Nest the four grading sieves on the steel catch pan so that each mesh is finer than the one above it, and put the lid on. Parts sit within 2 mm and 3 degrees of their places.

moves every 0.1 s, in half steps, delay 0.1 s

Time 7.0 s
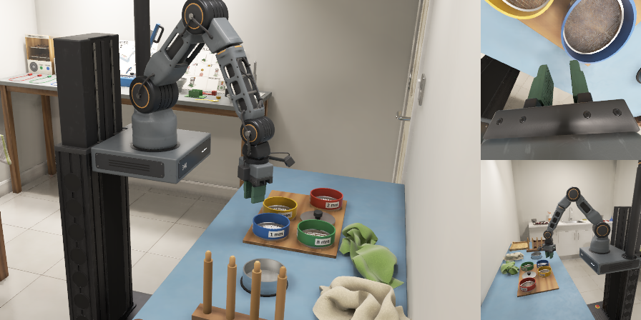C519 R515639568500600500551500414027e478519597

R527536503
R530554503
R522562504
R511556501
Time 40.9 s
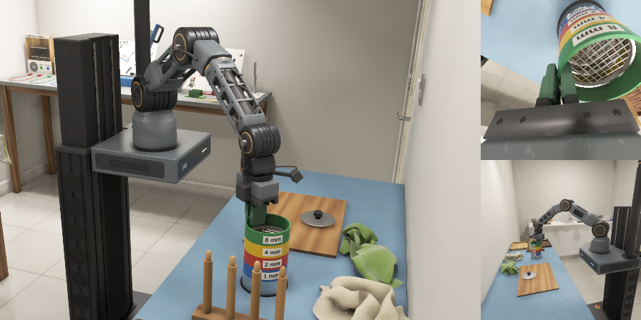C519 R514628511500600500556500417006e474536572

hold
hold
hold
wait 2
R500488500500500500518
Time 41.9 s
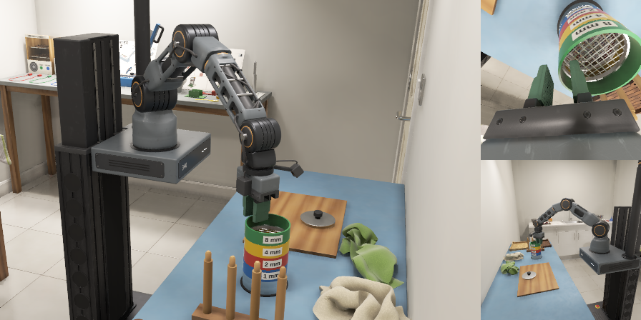C519 R514624511500600500556500417027e473534574

R535470552
R552490574
R558508585500498500500
R561524588
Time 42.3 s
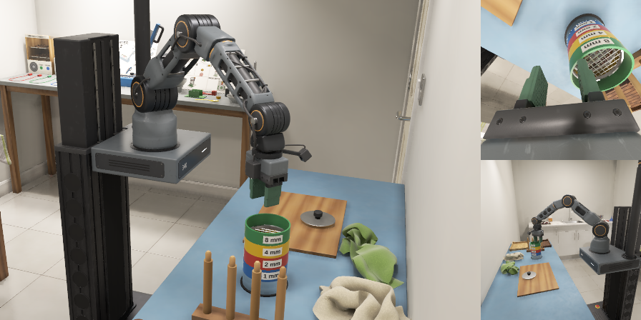C519 R522618523500600500556500417045e476528582

R559532586
R559538586
R560540583500498500500
R558544585
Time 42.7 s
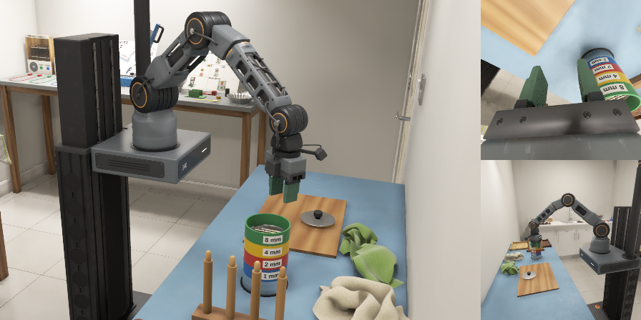C519 R535625542500600499557500418045e483528589

R558544585502498499500
R558544585502498499500
R558544585
R557544583500498500500
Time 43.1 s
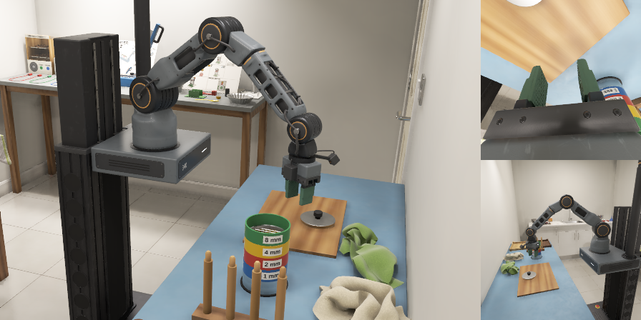C519 R548635560500600500558500419045e492533595

R554542577
R544534565
R533526550502498499500
R518514527
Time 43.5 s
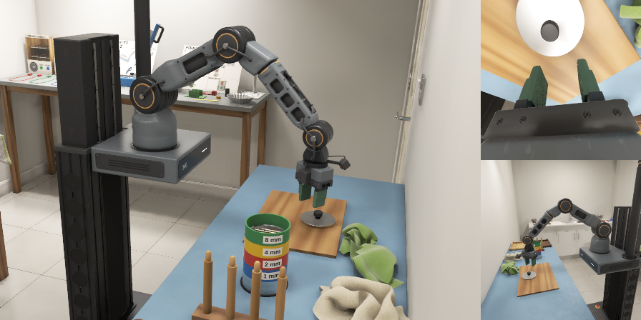C519 R557642574499600499559500419045e498537600

R507504508
hold
R500500500
R501502502
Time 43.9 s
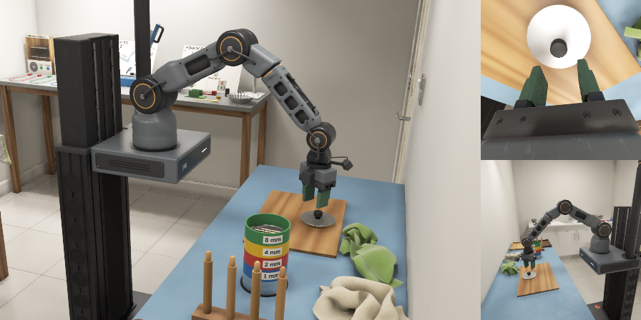C519 R560644577500600500559500420045e500539602

R511512506
R518524511
R516538510
R510546505
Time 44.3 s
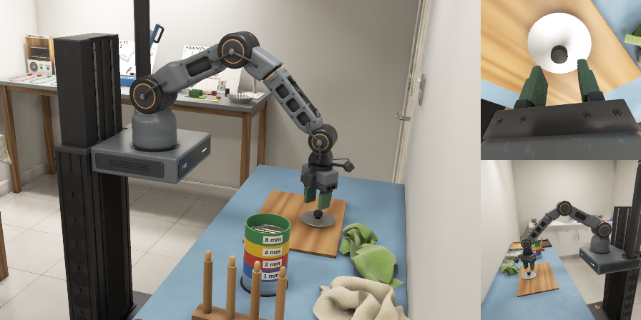C519 R562648579500600500559500420045e503543602

R504542502
R501530502
R498516501
hold
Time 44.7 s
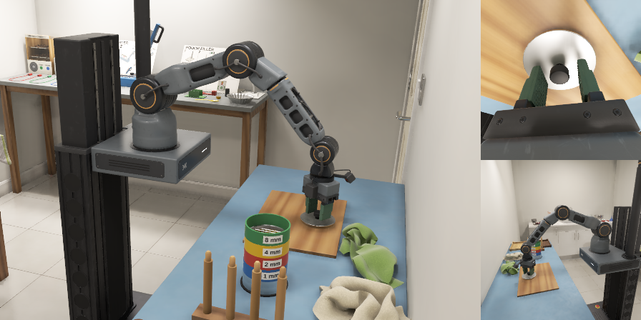C519 R563656579500600500559500420045e505548602

R500500500
hold
R500500500500500500460
R500500500500500500460
R500500500500500500460
